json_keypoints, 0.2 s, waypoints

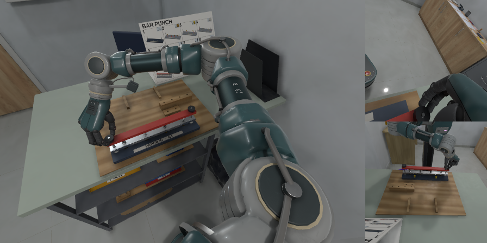R 491 -125 908, 0 0 -100, -36 93 0, 23, tips 15 27 124, 24 66 125, 6 65 125, -10 40 66, -22 39 59. Base. Camera 105 -61 1344, 43 -48 -76, -75 -67 0
{"arm": {"points": [491.0, -125.2, 1027.7, 498.4, -145.4, 907.6, 483.0, -104.9, 907.7], "thumb": [14.9, 27.1, 124.4], "index": [23.5, 66.0, 125.4], "middle": [6.0, 64.9, 125.3], "ring": [-9.7, 40.0, 65.5], "little": [-21.6, 39.3, 59.3]}, "base": [0.0, 0.0, 0.000]}

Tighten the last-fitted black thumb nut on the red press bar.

{"arm": {"points": [489.9, -125.0, 1027.9, 487.4, -138.3, 907.9, 491.6, -112.7, 907.8], "thumb": [18.0, 54.6, 114.5], "index": [21.9, 53.3, 121.0], "middle": [5.6, 49.9, 118.9], "ring": [-9.7, 40.0, 61.3], "little": [-20.3, 40.3, 55.1]}, "base": [0.9, 0.3, 0.000]}
